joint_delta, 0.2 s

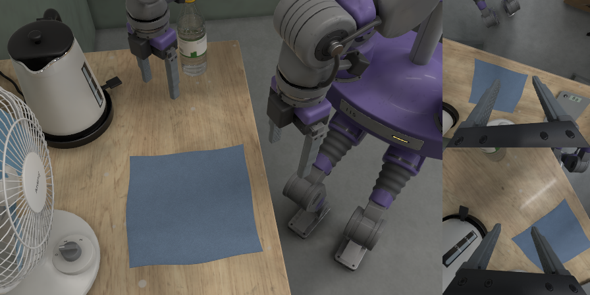R joints 20 8 78 4 79 -20, 426 -332 137, 0 0 -100, 0 100 0, 61. L joints -25 18 62 -5 79 4, 452 -28 202, 0 0 -100, 36 93 1, 65. Torso joints 149. Camera 822 139 761, -45 -37 -81, -62 78 -1

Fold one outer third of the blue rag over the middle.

R490533508502497504495 L459486553493504447497
